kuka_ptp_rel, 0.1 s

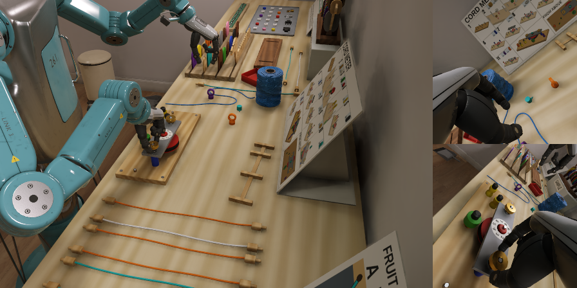R joints 24 47 -43 135 44 -70 7, 344 -125 87, 0 0 -100, 58 82 0, 19, tips 11 23 124, 19 69 125, 6 44 69. L joints 46 30 -30 109 36 -89 22, 536 180 175, 0 0 -100, -95 30 0, 17, tips 15 -25 124, 15 -69 126, 7 -44 74. Torso joints 325. Base. Camera 376 -909 643, 14 79 -59, 98 -18 -1

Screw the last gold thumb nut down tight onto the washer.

R: GRIP(8.1)
R: SET_thumb({thumb_x -2.4, thumb_y 3.5, thumb_z 0.2})
R: SET_index({index_x 2.8, index_y -2.9, index_z 0.1})
L: GRIP(16.4)
